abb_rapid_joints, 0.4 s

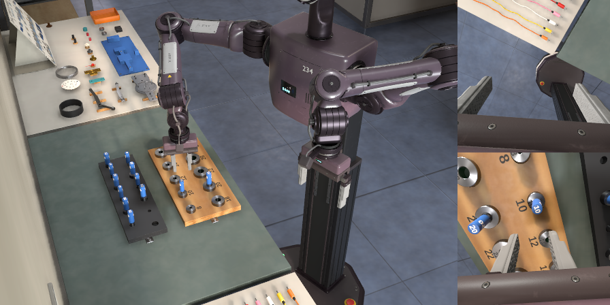R joints 91 66 -112 118 -71 -9 85, 381 -279 98, 0 0 -100, 82 -57 0, 39. L joints 162 47 -147 108 -84 41 129, 428 322 400, 0 0 -100, 0 -100 0, 110. Torso joints 879. Base. Camera 1320 921 1350, -55 -56 -62, -71 70 -1
T_ROB_R: MoveAbsJ [91.1,65.9,-111.8,117.7,-71.0,-9.1,85.1], vmax, fine, tool0;
T_ROB_R: g_MoveTo 39.1;
T_ROB_L: MoveAbsJ [161.9,47.1,-146.7,107.7,-83.9,40.8,129.5], vmax, fine, tool0;
T_ROB_L: g_MoveTo 110.0;
Set_torso [878.5];
Set_base [0.0,0.0,0.0];

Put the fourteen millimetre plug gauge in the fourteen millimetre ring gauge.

T_ROB_R: MoveAbsJ [92.7,65.0,-112.3,99.9,-70.0,-2.4,69.1], vmax, fine, tool0;
T_ROB_L: MoveAbsJ [162.0,47.1,-146.7,107.8,-83.9,40.7,129.5], vmax, fine, tool0;
Set_base [0.1,0.0,0.0];
